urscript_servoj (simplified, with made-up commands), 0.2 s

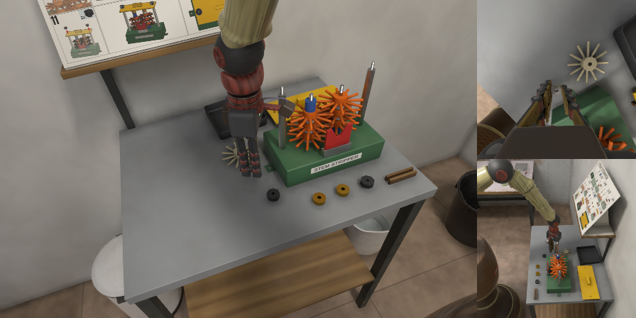R joints -17 32 29 89 0 30 -47, 586 172 53, 0 0 -100, 90 -44 0, 21. Torso joints 255. Base. Camera 125 263 545, 70 -9 -71, -24 -97 -11
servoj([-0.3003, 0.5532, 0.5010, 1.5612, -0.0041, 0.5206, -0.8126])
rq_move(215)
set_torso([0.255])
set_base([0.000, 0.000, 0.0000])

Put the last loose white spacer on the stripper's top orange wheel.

servoj([-0.3003, 0.5155, 0.4889, 1.5776, -0.0038, 0.5533, -0.8130])
rq_move(231)
